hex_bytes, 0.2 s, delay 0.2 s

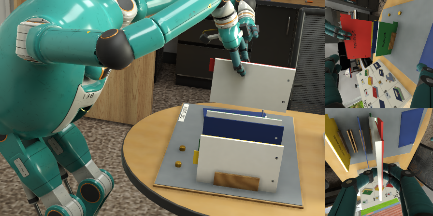R 249 485 1387, 40 90 19, 14 -26 95, 1, tips 0 -9 145, 12 9 146, -12 10 146. L 303 525 1637, -3 50 -87, 1 87 50, 126, tips 0 90 136, 12 -89 137, -12 -89 137. Base. Camera 1521, 3 40 91, 100 -6 0

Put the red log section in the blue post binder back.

86BA1A9117208167F2FFF800800800800800800800800800800800800800800800000800800800800800800800800800800800800
